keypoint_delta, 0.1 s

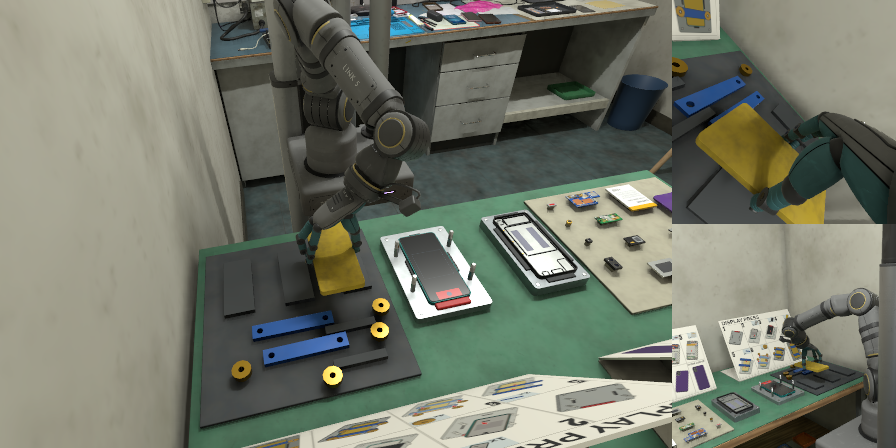R -22 457 451, -2 100 -1, -97 -2 -23, 66, tips 12 0 105, 18 80 107, 3 78 105. Base. Camera 1337, -2 66 75, 100 4 0

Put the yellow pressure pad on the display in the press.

R575500507483500499512500505t499511501i500498500m500493500 B500500500
